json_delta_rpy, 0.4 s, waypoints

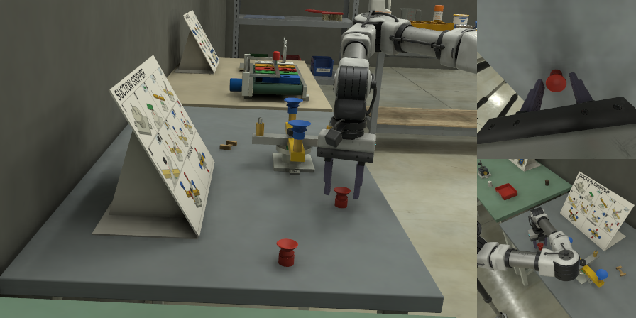R 532 181 35, 0 0 -100, 100 9 0, 49. Base. Camera 352 1271 452, 34 -89 -31, -93 -36 3

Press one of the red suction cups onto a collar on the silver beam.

{"arm": {"position": {"x": -0.6, "y": 0.2, "z": -0.8}, "grip": 0.01}}
